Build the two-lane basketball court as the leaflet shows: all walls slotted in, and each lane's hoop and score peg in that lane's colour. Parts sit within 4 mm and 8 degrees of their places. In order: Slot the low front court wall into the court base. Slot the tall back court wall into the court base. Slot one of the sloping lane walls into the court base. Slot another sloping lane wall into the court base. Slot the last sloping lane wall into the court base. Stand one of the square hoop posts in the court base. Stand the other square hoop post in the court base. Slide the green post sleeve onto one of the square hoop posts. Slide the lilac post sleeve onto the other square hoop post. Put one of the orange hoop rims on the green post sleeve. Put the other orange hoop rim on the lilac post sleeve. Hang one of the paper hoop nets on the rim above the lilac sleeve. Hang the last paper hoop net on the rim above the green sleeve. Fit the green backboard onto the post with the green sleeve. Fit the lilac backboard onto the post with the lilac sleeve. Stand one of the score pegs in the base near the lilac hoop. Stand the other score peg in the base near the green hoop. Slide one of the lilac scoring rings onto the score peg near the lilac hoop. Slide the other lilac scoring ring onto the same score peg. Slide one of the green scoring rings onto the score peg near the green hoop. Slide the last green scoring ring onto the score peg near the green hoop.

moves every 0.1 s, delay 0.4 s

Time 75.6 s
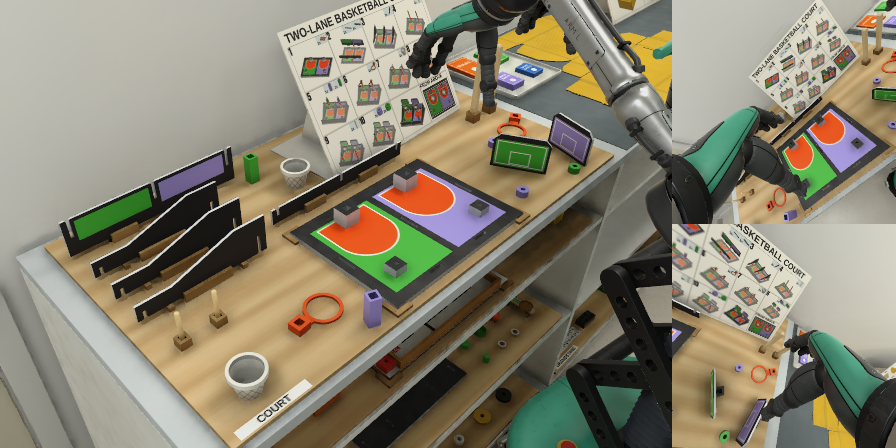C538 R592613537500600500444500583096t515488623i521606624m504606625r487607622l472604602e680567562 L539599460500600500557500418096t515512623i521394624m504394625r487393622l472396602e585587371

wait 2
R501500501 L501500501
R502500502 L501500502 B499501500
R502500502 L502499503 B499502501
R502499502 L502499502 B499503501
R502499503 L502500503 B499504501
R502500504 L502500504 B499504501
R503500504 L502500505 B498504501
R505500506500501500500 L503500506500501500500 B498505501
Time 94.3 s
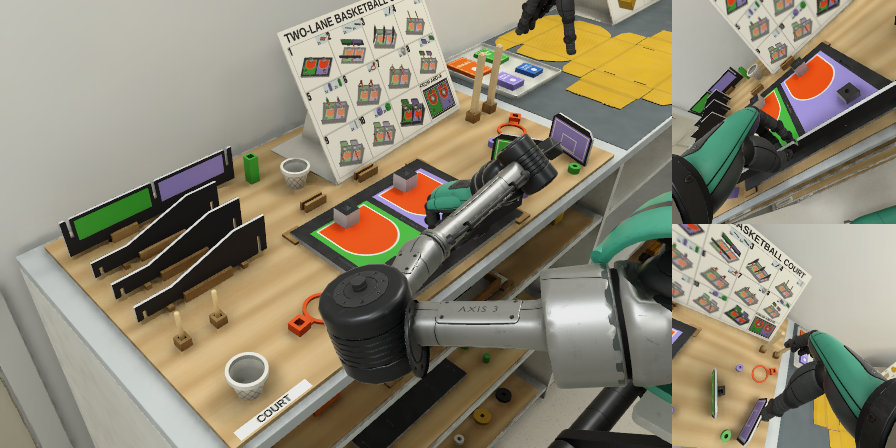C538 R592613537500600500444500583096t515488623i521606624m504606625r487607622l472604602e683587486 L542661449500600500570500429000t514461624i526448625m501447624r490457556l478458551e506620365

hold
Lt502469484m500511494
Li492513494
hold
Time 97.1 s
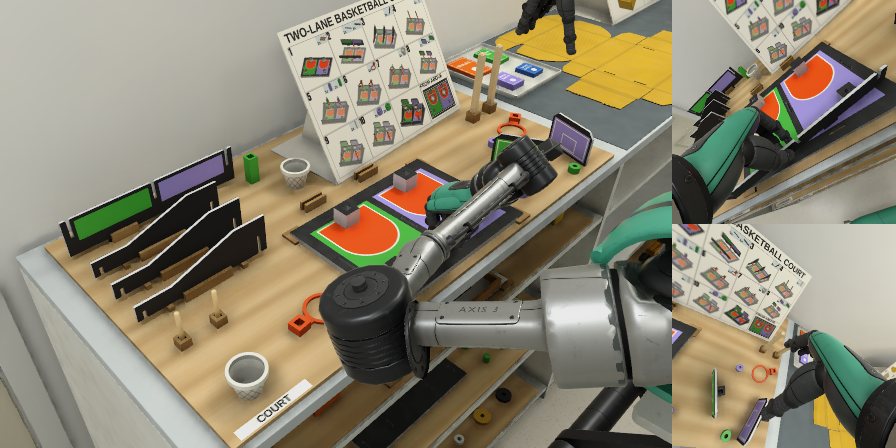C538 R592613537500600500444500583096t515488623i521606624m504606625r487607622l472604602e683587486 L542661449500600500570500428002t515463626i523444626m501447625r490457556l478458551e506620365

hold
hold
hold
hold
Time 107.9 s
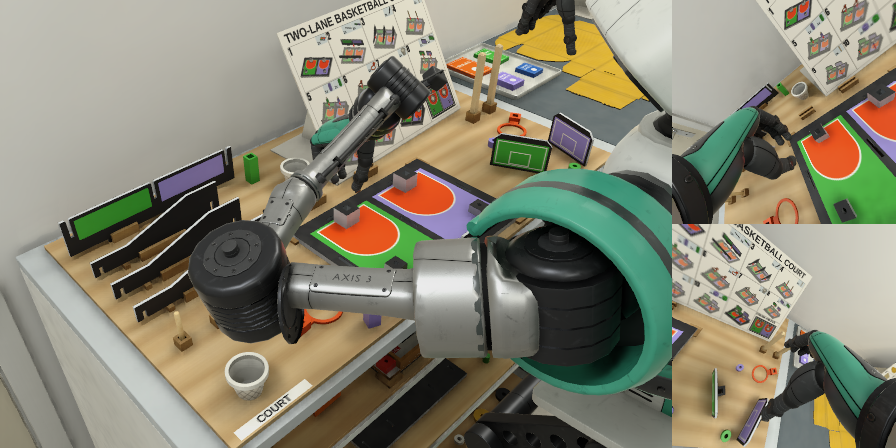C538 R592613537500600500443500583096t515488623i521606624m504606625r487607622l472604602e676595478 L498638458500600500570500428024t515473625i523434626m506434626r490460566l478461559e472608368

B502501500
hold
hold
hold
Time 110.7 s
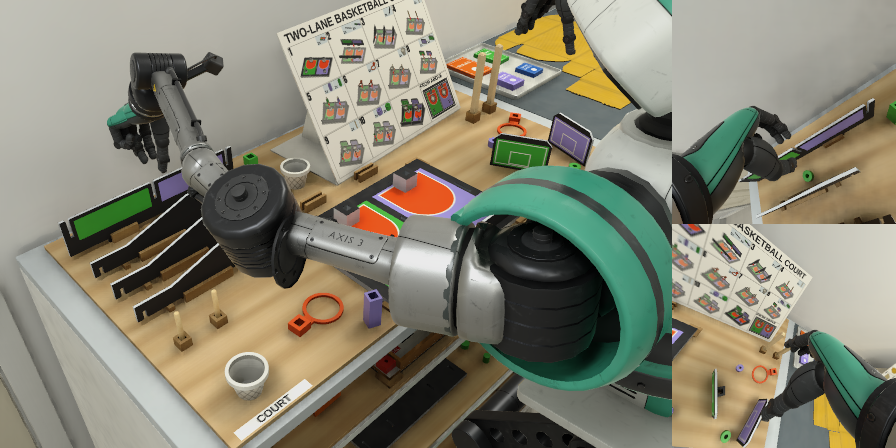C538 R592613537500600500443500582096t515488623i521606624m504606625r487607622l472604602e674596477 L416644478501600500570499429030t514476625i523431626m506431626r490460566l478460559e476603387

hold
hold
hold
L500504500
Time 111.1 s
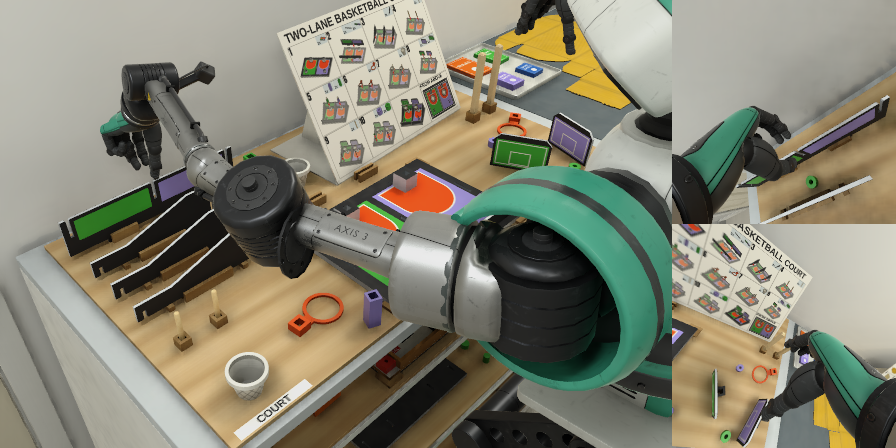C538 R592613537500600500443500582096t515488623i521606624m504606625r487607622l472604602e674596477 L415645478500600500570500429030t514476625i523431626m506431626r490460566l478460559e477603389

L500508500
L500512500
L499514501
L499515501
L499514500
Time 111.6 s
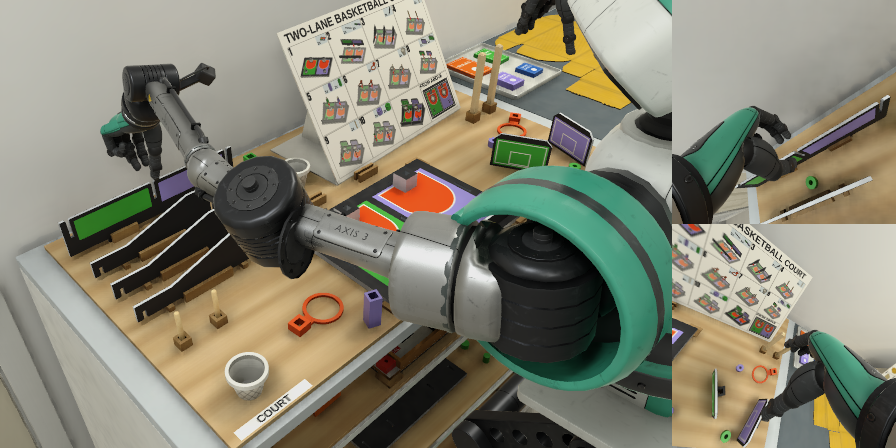C538 R592613537500600500443500582096t515488623i521606624m504606625r487607622l472604602e674596477 L415647478500600500570500429030t514476625i523431626m506431626r490460566l478460559e477604389

L499512500
L500508500
L500504500
L500501500
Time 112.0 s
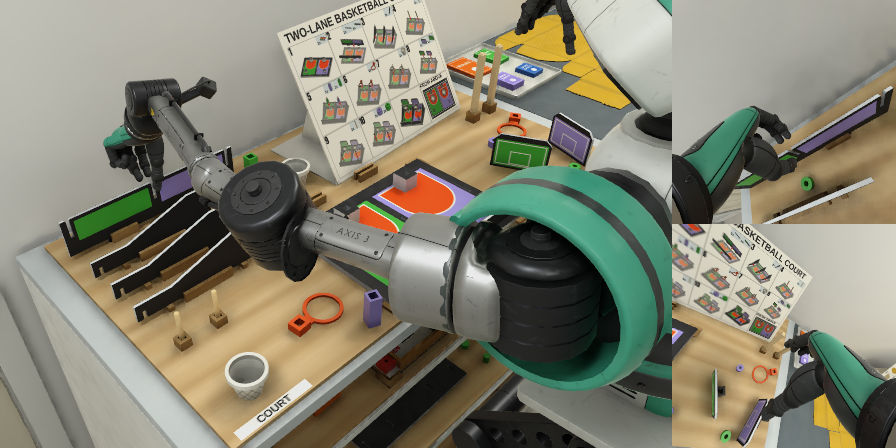C538 R592613537500600500443500582096t515488623i521606624m504606625r487607622l472604602e674596477 L415653479500600500570500429030t514476625i523431626m506431626r490460566l478460559e479606391

hold
hold
Lt501490500i498507500m498507500
Lt502485499i498506500m497507501
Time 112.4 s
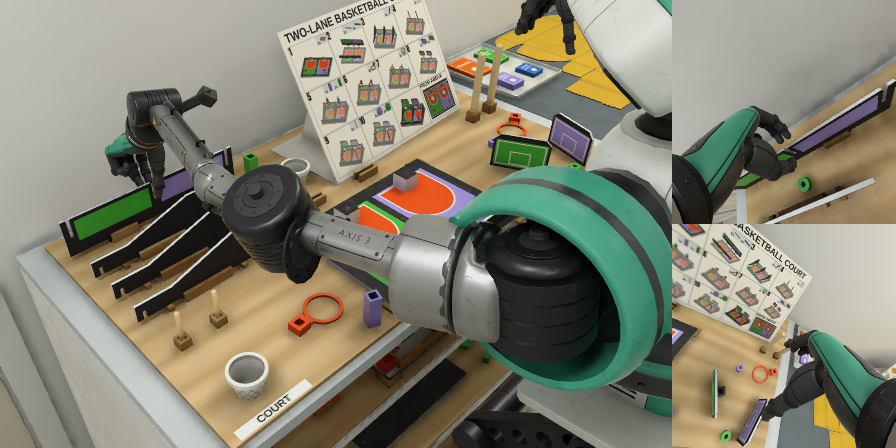C538 R592613537500600500443500582096t515488623i521606624m504606625r487607622l472604602e674596477 L414656479500600500570500429030t514476625i523431626m506431626r490460566l478460559e479607391

Li499506500m498507501
Lt501493500i500506500m500508500
Li500507500m500508499
Li499508499
Li499507498m500503499
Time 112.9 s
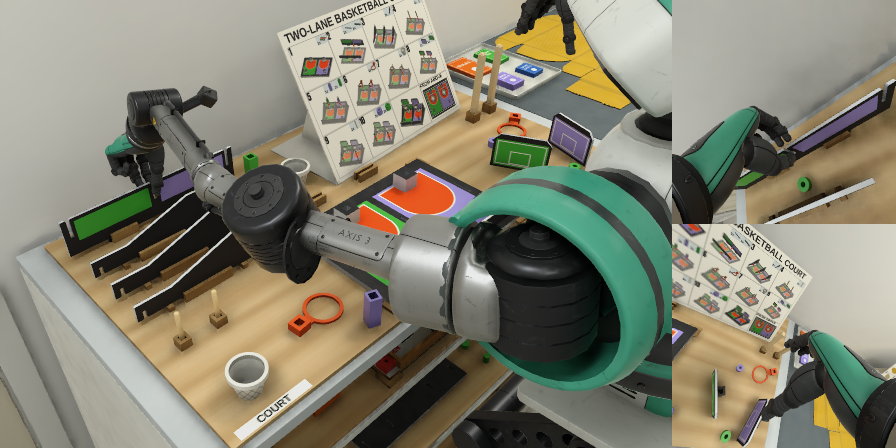C538 R592613537500600500443500582096t515488623i521606624m504606625r487607622l472604602e674596477 L414656479500600500570500429011t516463624i522437626m504438627r490460566l478460559e479607391

Lt499498499m500504498
Lt499496498i500506498m501504498
Li499507498m501504498
Li500503499m501500500
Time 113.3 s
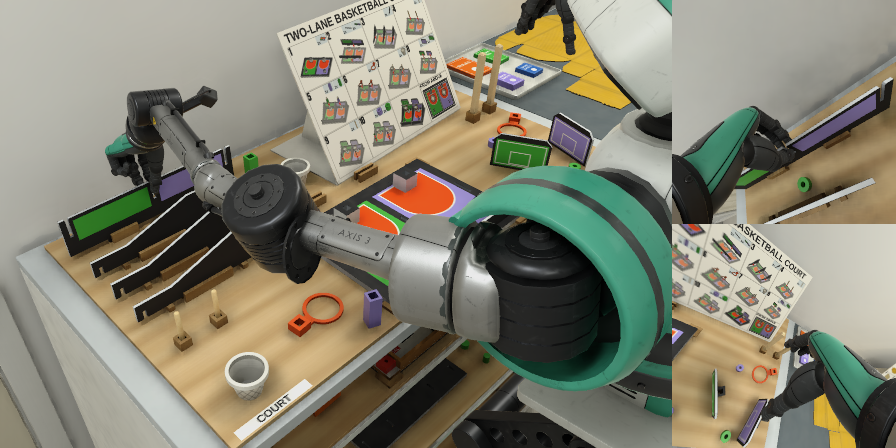C538 R592613537500600500443500582096t515488623i521606624m504606625r487607622l472604602e674596477 L414656479500600500570500429003t516462625i521445625m504444626r490460566l478460559e479607391

Lm500498501
Lt499497500i500501500
L500497500i500501500
L500494500t499497500i499501500
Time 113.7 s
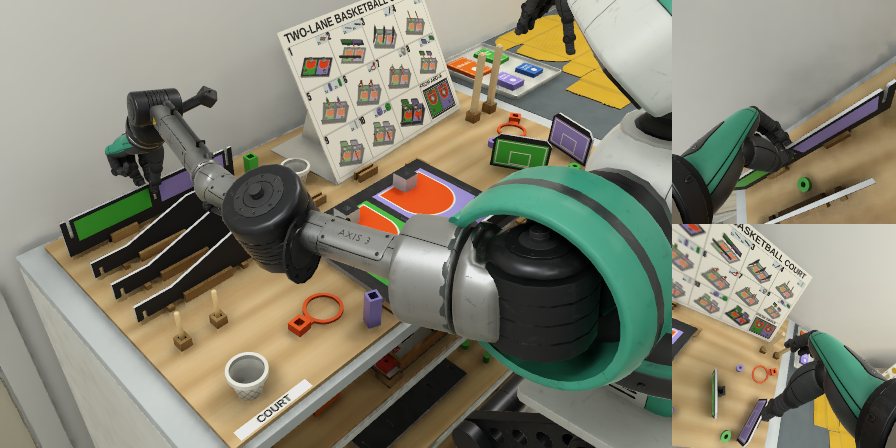C538 R592613537500600500443500582096t515488623i521606624m504606625r487607622l472604602e674596477 L414656479500600500570500429000t515461624i521449624m505448624r490460566l478460559e479607391

L501490500t499497500
L501487500
L501483499
L501479499e496489495
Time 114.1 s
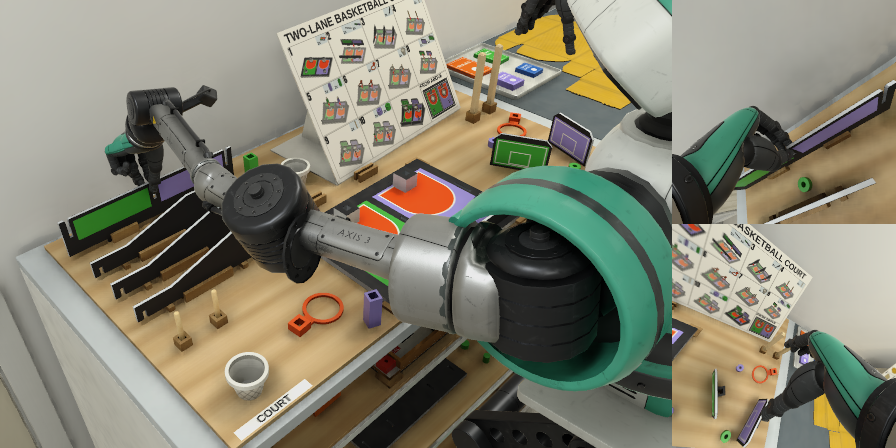C538 R592613537500600500443500582096t515488623i521606624m504606625r487607622l472604602e674596477 L414655479500600500570500429000t515460625i521448625m505446625r490460566l478460559e479606391

L501474498
L501471497t499501499i501501499m499500500
L502470497t499502498
L502471497t499504498i502501499
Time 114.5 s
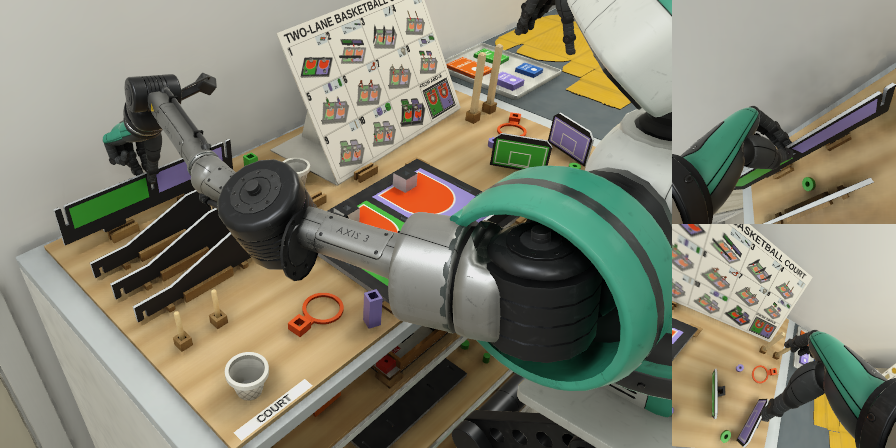C538 R592613537500600500443500582096t515488623i521606624m504606625r487607622l472604602e674596477 L415648479500600500570500429000t514460625i520447625m504446625r490460566l478460559e478603390

L502477498t500502497i501501499
L501484499t501500499
L501492499t501498501i499500501
Lt500498502
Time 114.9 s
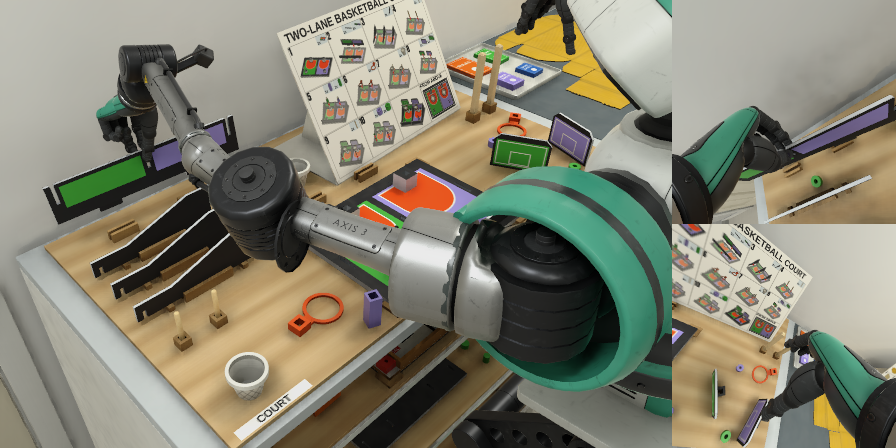C538 R592613537500600500443500582096t515488623i521606624m504606625r487607622l472604602e674596477 L415634477500600500570500429001t513463623i522448624m504446625r490460566l478460559e476598388

Lt501496502
Lt501494501
hold
Lt501496500i500500499
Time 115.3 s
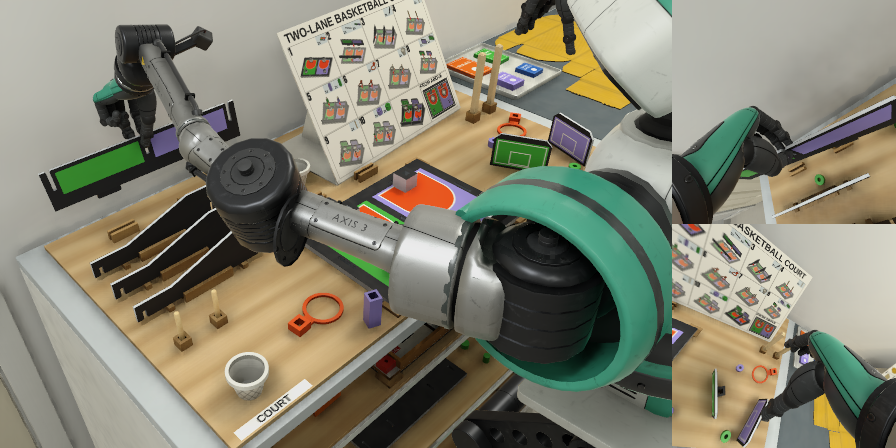C538 R592613537500600500443500582096t515488623i521606624m504606625r487607622l472604602e674596477 L416631477500600500570500429001t514462624i521448625m504446625r490460566l478460559e476597388

Li500498500
Lt501500498i499497500m501501500
Lt499508500
Lt499508499i499500501
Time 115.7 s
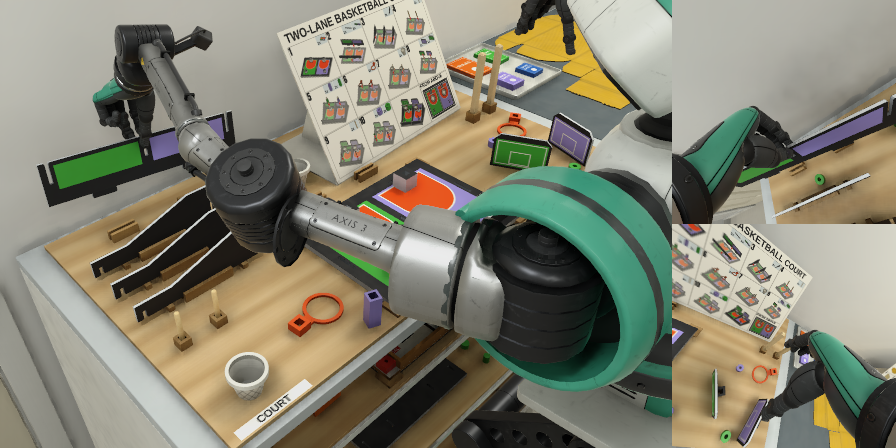C538 R592613537500600500443500582096t515488623i521606624m504606625r487607622l472604602e674596477 L416631477500600500570500429000t514459625i521446625m503445625r490460566l478460559e476597388

Lt499508499i500501501
Lt500504498i501502500
Lt500499499
Lt501492500
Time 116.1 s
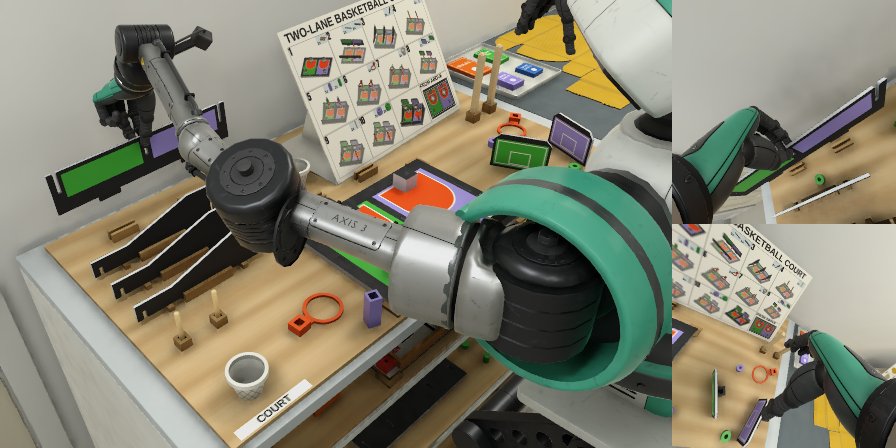C538 R592613537500600500443500582096t515488623i521606624m504606625r487607622l472604602e674596477 L416631477500600500570500429004t514465625i520444626m504446625r490460566l478460559e476597388

hold
hold
hold
hold
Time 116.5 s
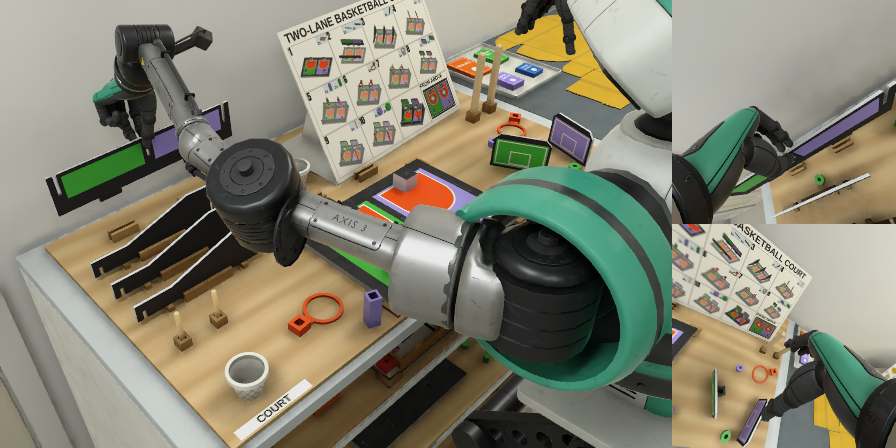C538 R592613537500600500443500582096t515488623i521606624m504606625r487607622l472604602e674596477 L416631477500600500570500429001t514463624i521446625m504446625r490460566l478460559e476597388

hold
hold
L508499497
L516499493501501500500
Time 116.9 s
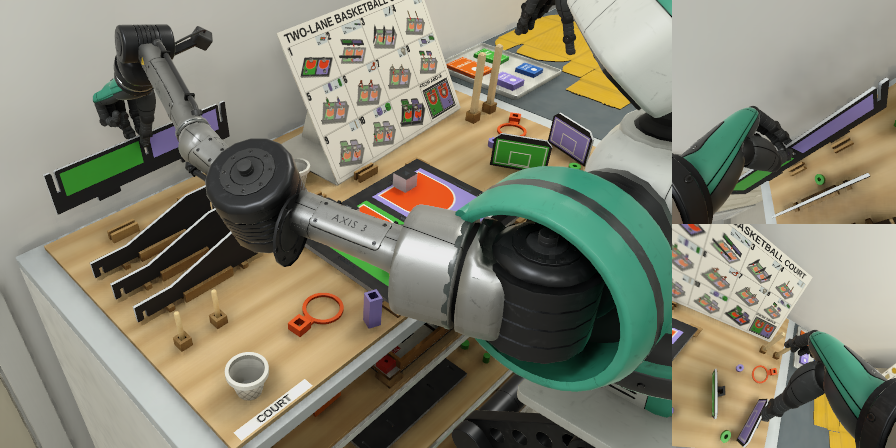C538 R592613537500600500443500582096t515488623i521606624m504606625r487607622l472604602e674596477 L416631477500600500570500429000t515459624i521446625m504446625r490460566l478460559e476597388

L524500488
L529500484501501500500
L532499483501501501500e489507467
L533499484e491504470
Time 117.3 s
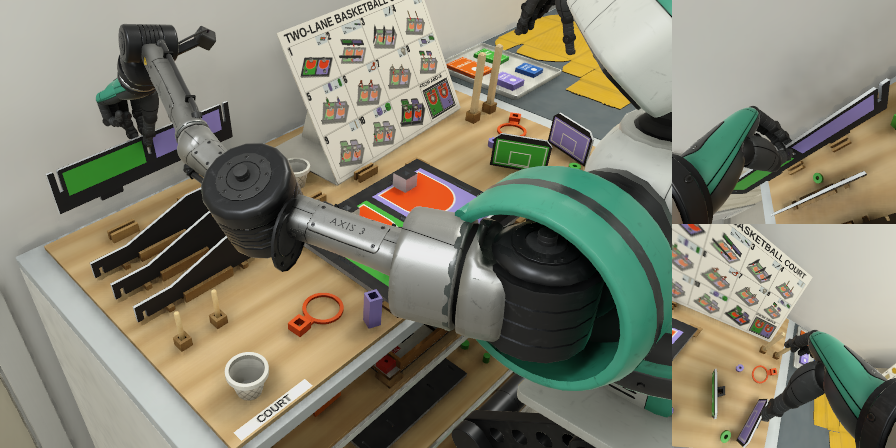C538 R592613537500600500443500582096t515488623i521606624m504606625r487607622l472604602e674596477 L420631475500600501569501428000t515459624i521446625m504446625r490460566l478460559e474599383

L534500484501501500500e494504474
L533501484e495505476
L533497485
L534500486500501499500
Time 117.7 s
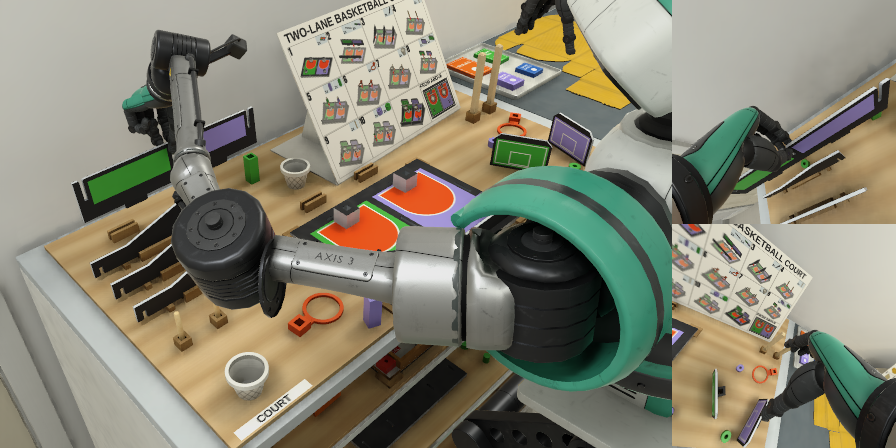C538 R592613537500600500443500582096t515488623i521606624m504606625r487607622l472604602e674596477 L432631470498600502569503428000t515459624i521446625m504446625r490460566l478460559e469602369

L535498490501501500500
L535500493
L536500498500501500500
L536500503
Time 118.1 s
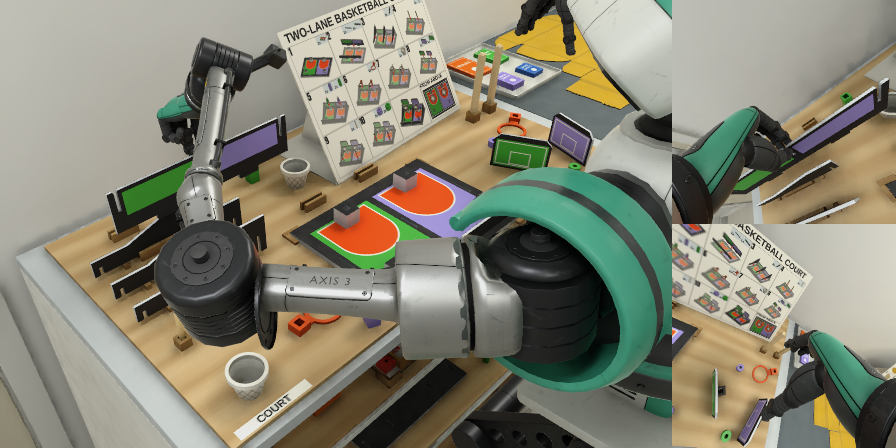C538 R592613537500600500443500582096t515488623i521606624m504606625r487607622l472604602e674596477 L448631463498600504568505427000t515459624i521446625m504446625r490460566l478460559e467604360

L535500509
L534500513e503498518
L533500517
L531500519
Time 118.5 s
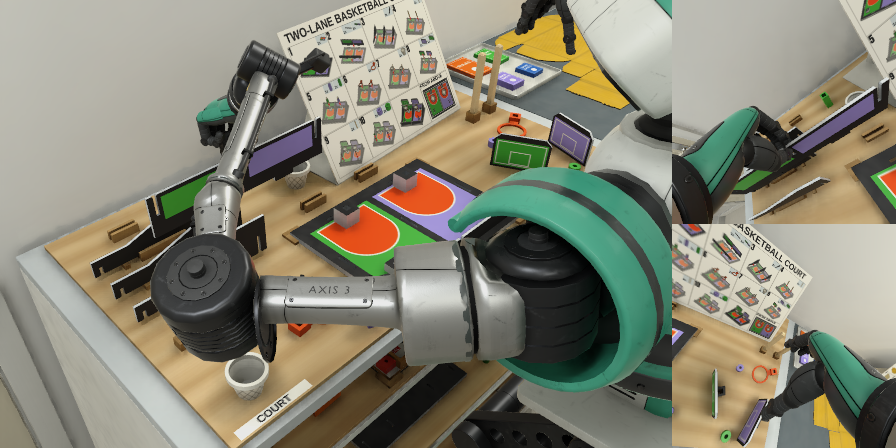C538 R592613537500600500443500582096t515488623i521606624m504606625r487607622l472604602e674596477 L462631462497600505567506426000t515459624i521446625m504446625r490460566l478460559e467605359

L530502519
L530501519501500500500
L530501520
L530501520e510497527
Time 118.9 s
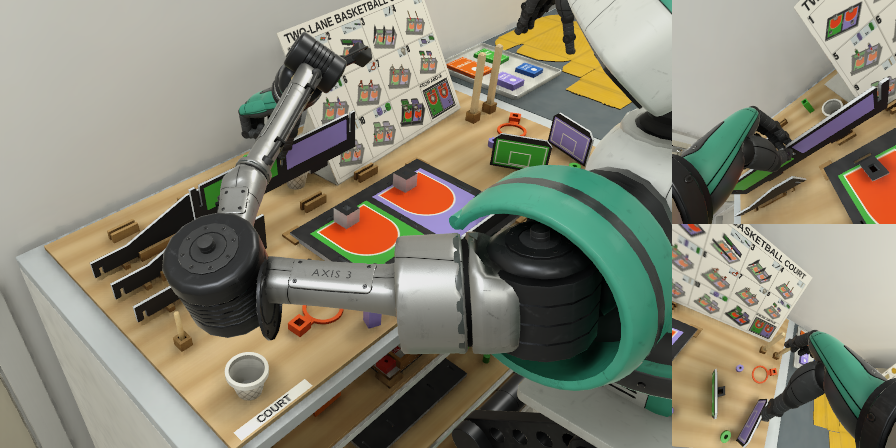C538 R592613537500600500443500582096t515488623i521606624m504606625r487607622l472604602e674596477 L476631469498600505567505426000t515459624i521446625m504446625r490460566l478460559e469605369

L530501520
L529501519
L527504518
L525507517
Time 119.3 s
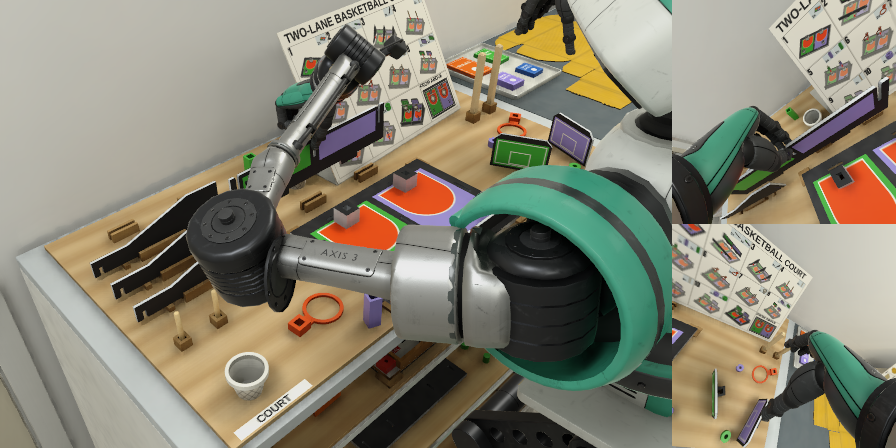C538 R592613537500600500443500582096t515488623i521606624m504606625r487607622l472604602e674596477 L489632478498600505567505426000t515459624i521446625m504446625r490460566l478460559e473605380

L520511514
L516513511
L513514509
L511514508
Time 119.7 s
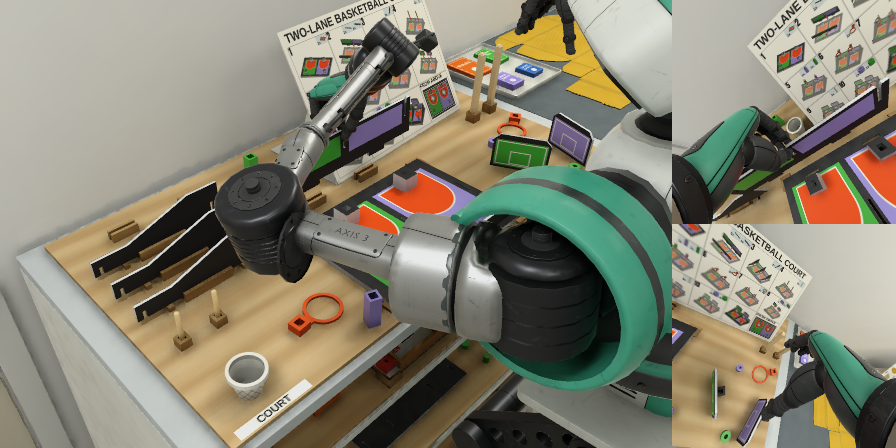C538 R592613537500600500443500582096t515488623i521606624m504606625r487607622l472604602e674596477 L500634486498600505567505426000t515459624i521446625m504446625r490460566l478460559e479605391

L508514506
L506513505e503502504
L504511504
L503507502
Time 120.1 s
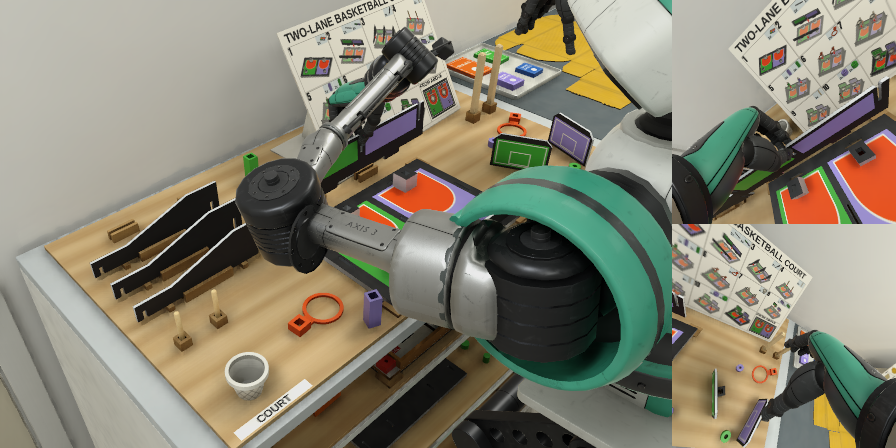C538 R592613537500600500443500582096t515488623i521606624m504606625r487607622l472604602e674596477 L507640491497600505567505426000t515459624i521446625m504446625r490460566l478460559e482608396

L501503501
hold
hold
hold
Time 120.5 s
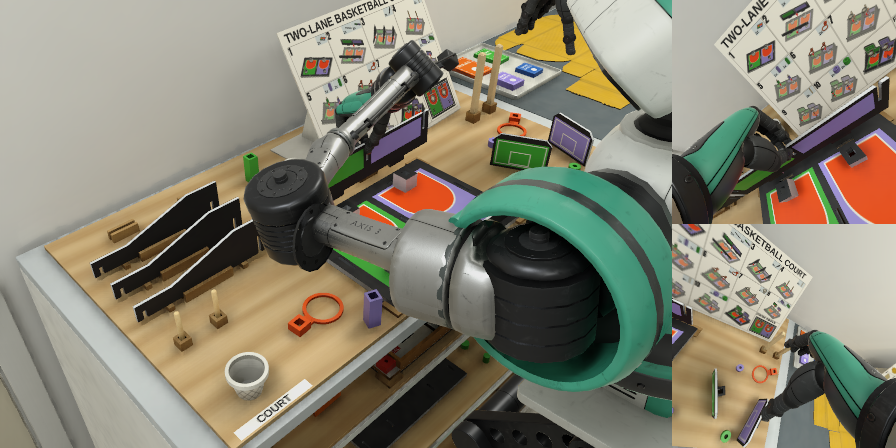C538 R592613537500600500443500582096t515488623i521606624m504606625r487607622l472604602e674596477 L508644492497600505567506426000t515459624i521446625m504446625r490460566l478460559e484609397

hold
L500502499
L501505499500500501500
L501508499
L501509499500500502500
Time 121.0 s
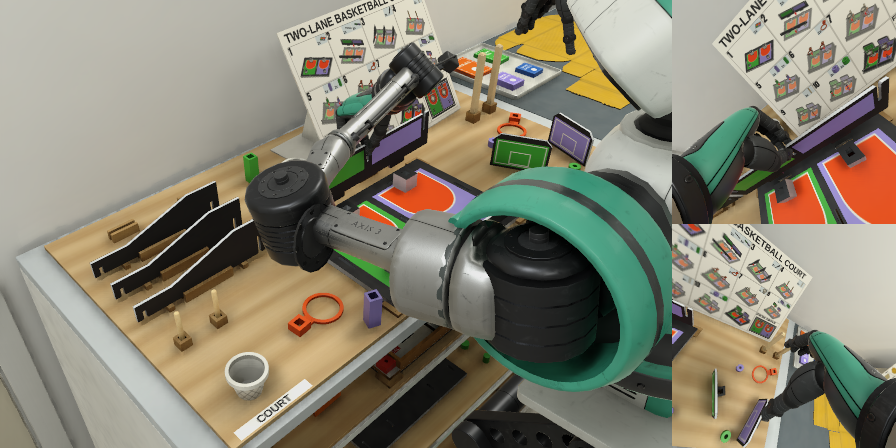C538 R592613537500600500443500582096t515488623i521606624m504606625r487607622l472604602e674596477 L508645492498600505567506426000t515459624i521446625m504446625r490460566l478460559e484609397

L500510499
L501509499501500502500
L501508499
L501506499
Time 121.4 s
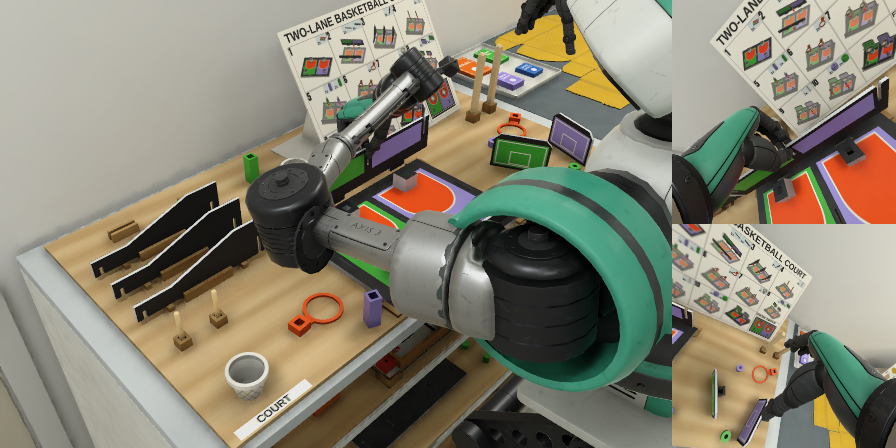C538 R592613537500600500443500582096t515488623i521606624m504606625r487607622l472604602e674596477 L508647492496600505567506426000t515459624i521446625m504446625r490460566l478460559e484610397

L500505499
L500504500
L500503500
L500502500
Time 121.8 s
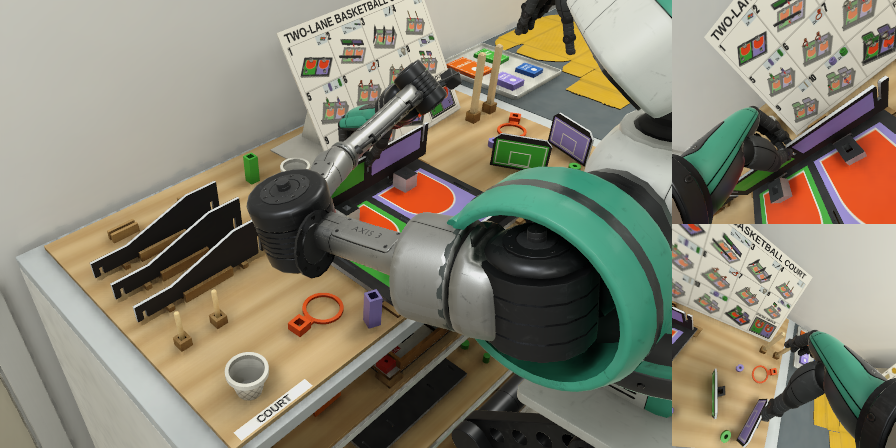C538 R592613537500600500443500582096t515488623i521606624m504606625r487607622l472604602e674596477 L509651492494600506567509426000t515459624i521446625m504446625r490460566l478460559e484612397

hold
hold
hold
hold
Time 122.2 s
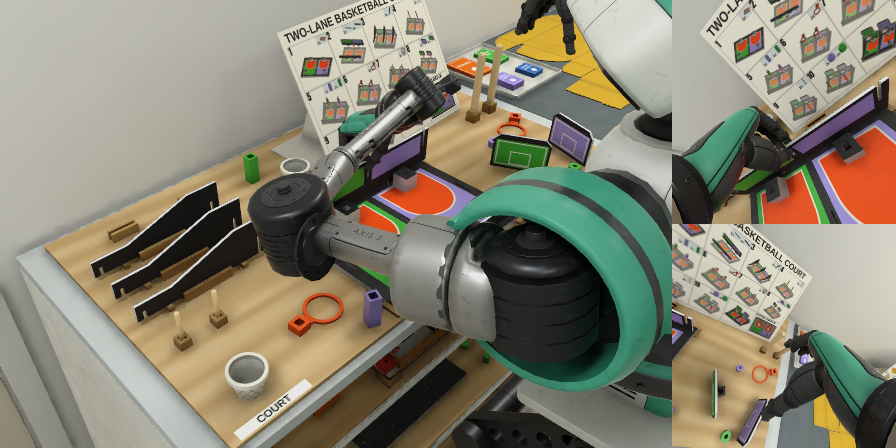C538 R592613537500600500443500582096t515488623i521606624m504606625r487607622l472604602e674596477 L509653492494600506567509426000t515459624i521446625m504446625r490460566l478460559e484613396

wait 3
L500500500500500501500
L500501500
hold
L500502500
hold
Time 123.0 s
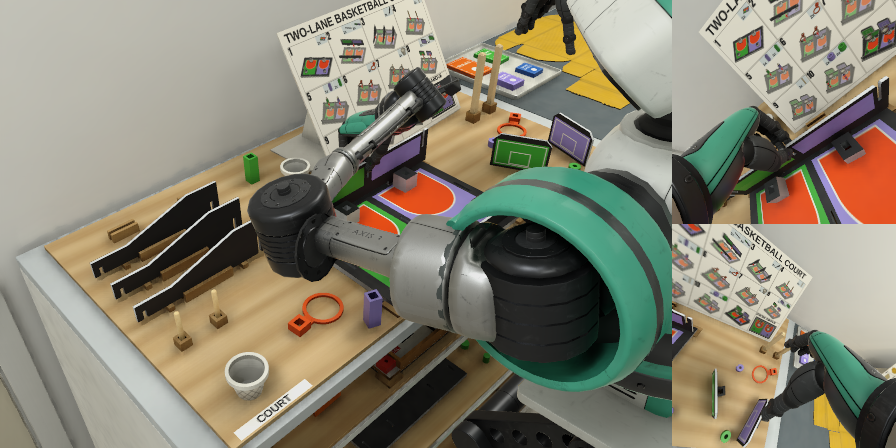C538 R592613537500600500443500582096t515488623i521606624m504606625r487607622l472604602e674596477 L509653492494600506567509426000t515459624i521446625m504446625r490460566l478460559e484613396

L500502500
hold
L500501500
L500501500
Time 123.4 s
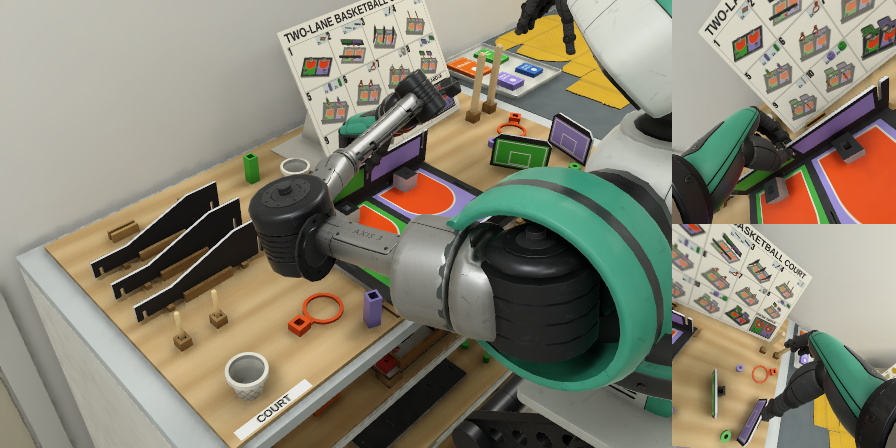C538 R592613537500600500443500582096t515488623i521606624m504606625r487607622l472604602e674596477 L509654492493600506567509426000t515459624i521446625m504446625r490460566l478460559e484613397

L500501499
hold
hold
hold
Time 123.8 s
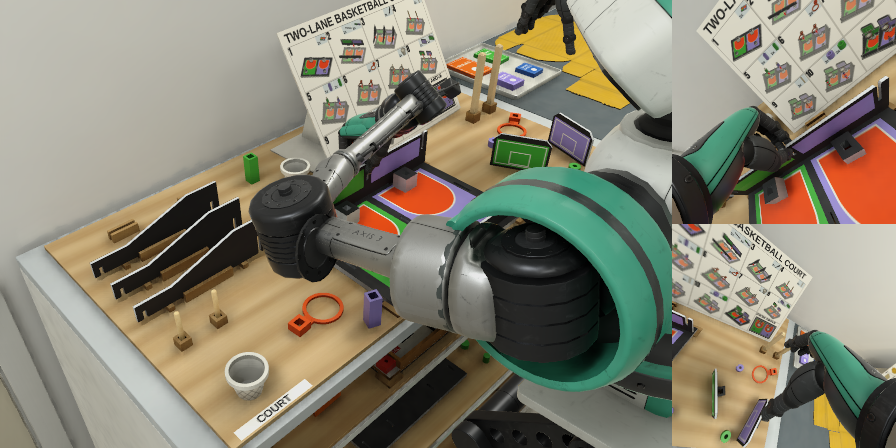C538 R592613537500600500443500582096t515488623i521606624m504606625r487607622l472604602e674596477 L509655492493600506567509426000t515459624i521446625m504446625r490460566l478460559e485614397

L500500500
L500501500
hold
L501501500
L501502500
L500503499
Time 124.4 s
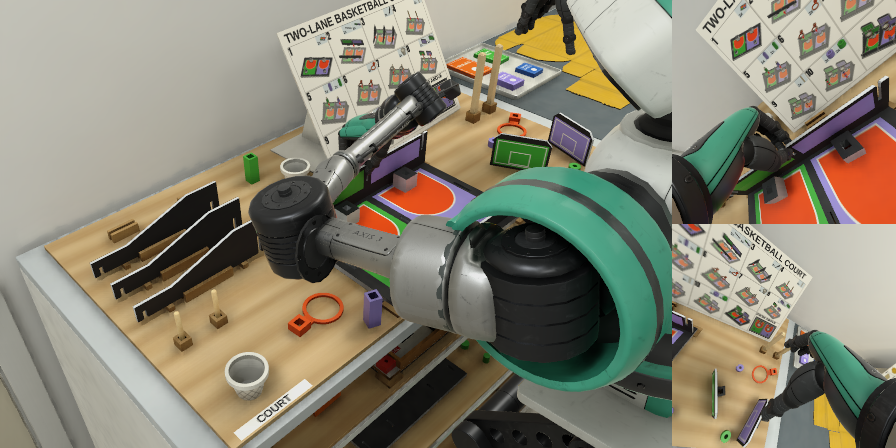C538 R592613537500600500443500582096t515488623i521606624m504606625r487607622l472604602e674596477 L509655492493600506567509426000t515459624i521446625m504446625r490460566l478460559e485614396

hold
hold
hold
Lt500510501i502493500m502493500
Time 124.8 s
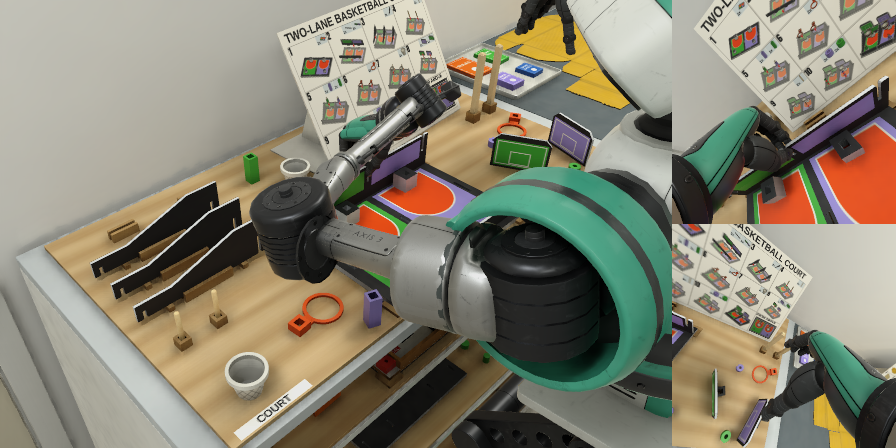C538 R592613537500600500443500582096t515488623i521606624m504606625r487607622l472604602e674596477 L509656492493600506567509426000t515459623i521446625m504446625r490460566l478460559e485614396

L500501500t500518501i503487500m502488500
Lt500520501
L500500500t500515500i501494500
Lt500508500
Lt500497500m500499500
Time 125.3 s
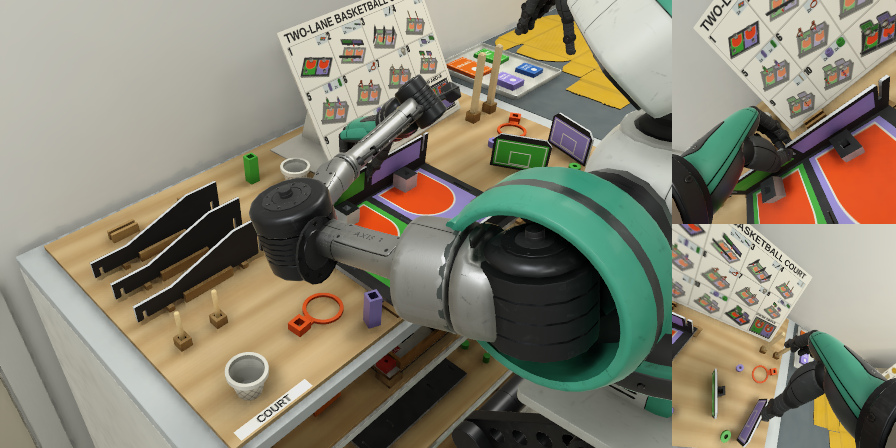C538 R592613537500600500443500582096t515488623i521606624m504606625r487607622l472604602e674596477 L509656492493600506567509426011t515466624i523440625m506440625r490460566l478460559e485614396

Lt500494500
hold
Lt500497500
hold
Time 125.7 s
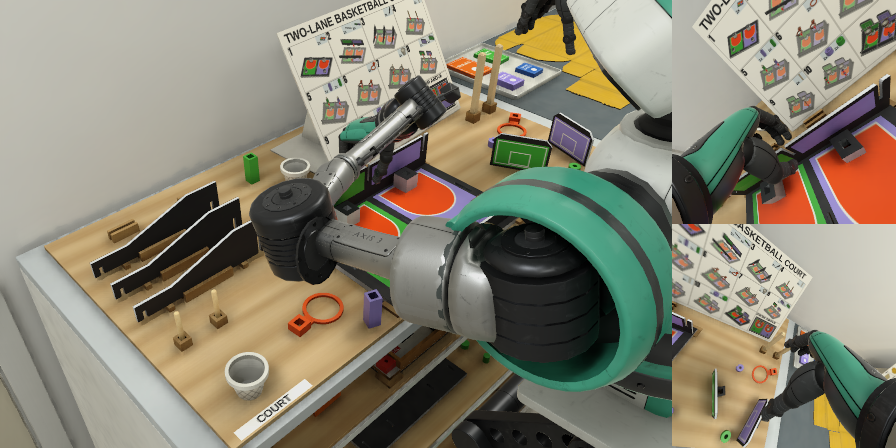C538 R592613537500600500443500582096t515488623i521606624m504606625r487607622l472604602e674596477 L509656492493600506567509426028t515477624i524433625m506434625r490460566l478460559e485614396

hold
hold
L500495500
L500491500
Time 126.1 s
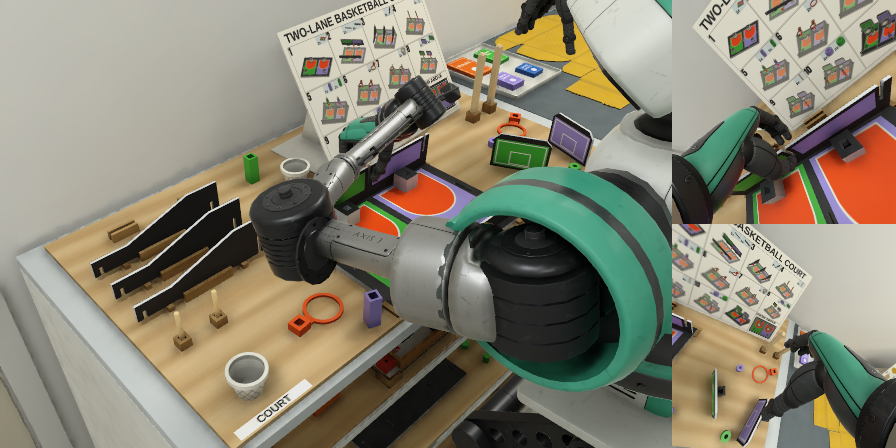C538 R592613537500600500443500582096t515488623i521606624m504606625r487607622l472604602e674596477 L509656492493600506567509426024t515473624i524433625m506434625r490460566l478460559e485614396

L500486500
L500483500
L499479497e497488500
L498478492499500499500
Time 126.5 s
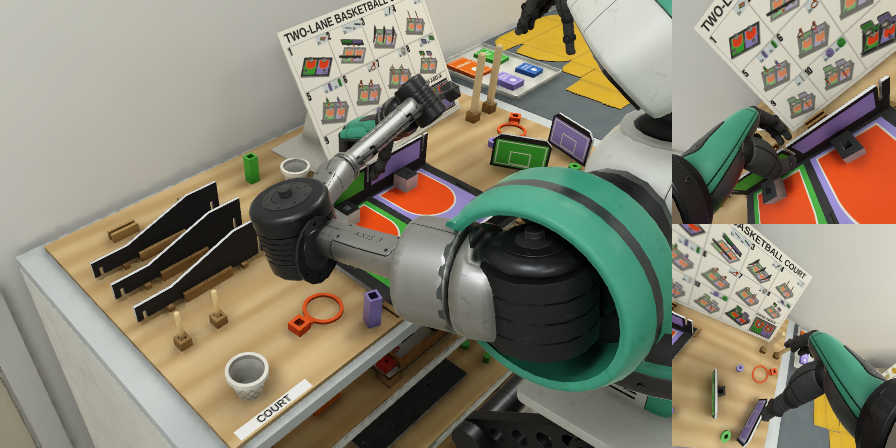C538 R592613537500600500443500582096t515488623i521606624m504606625r487607622l472604602e674596477 L509654492493600506567509426024t516473624i524433625m506434625r490460566l478460559e485614396

L493477483498501498500
L489477475498502498500
L486477470498502498500
L486478468497502497500
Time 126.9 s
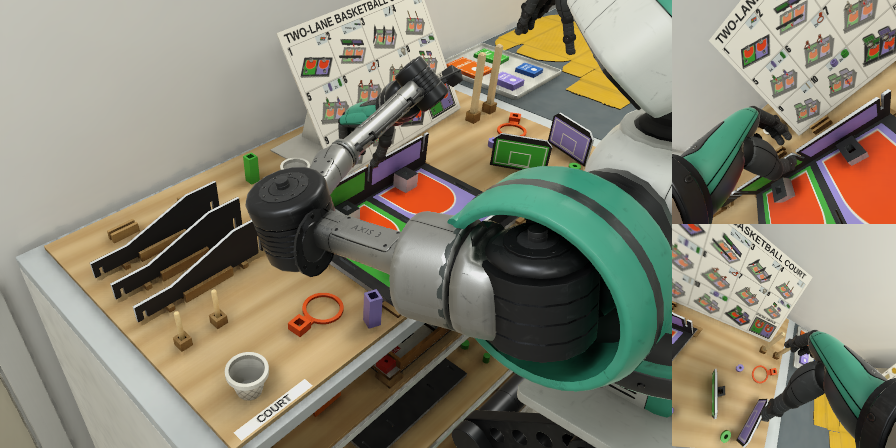C538 R592613537500600500443500582096t515488623i521606624m504606625r487607622l472604602e674596477 L508645489494600505567508426024t516473624i524433625m506434625r490460566l478460559e483610396

L484479467497503497500e483491471
L482480465497503498500e483491467
L479481463498503498500e484493463
L477483462498504498500e485495459
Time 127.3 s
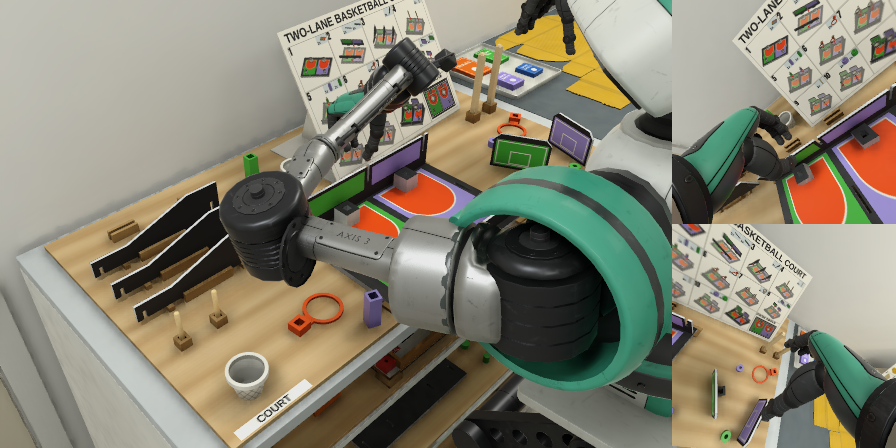C538 R592613537500600500443500582096t515488623i521606624m504606625r487607622l472604602e674596477 L503636478497600503565504424024t516473624i524433625m506434625r490460566l478460559e476607386

L474486461499505499500e487496454
L471488460499505500500e490496450
L470489460499505500500
L470489460499506500500
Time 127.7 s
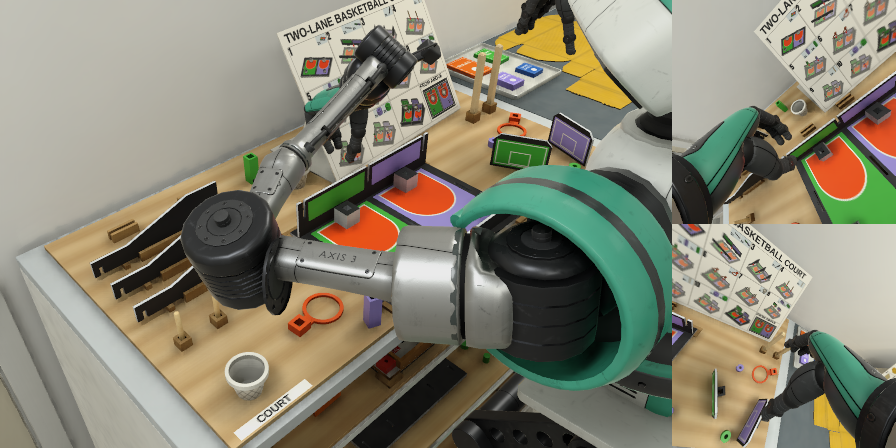C538 R592613537500600500443500582096t515488623i521606624m504606625r487607622l472604602e674596477 L495629463500600501561501421024t515473624i524433625m506434625r490460566l478460559e469604371

L470489459500506500500
L469488459500506500500
L470489459499505499500
L470490460499505499500
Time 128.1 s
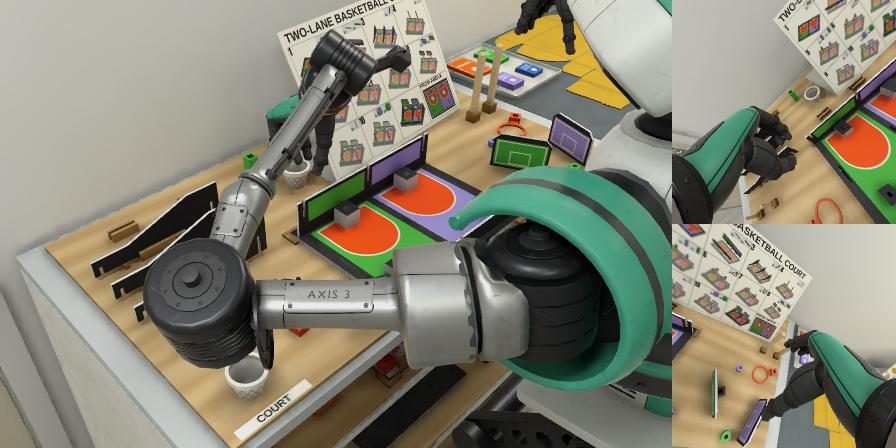C538 R592613537500600500443500582096t515488623i521606624m504606625r487607622l472604602e674596477 L483624446500600500554500416024t516473624i524433625m506434625r490460566l478460559e467602349

L470490460500506500500
L471489461500505500500
L477491469500504500500
L484494478500503500500
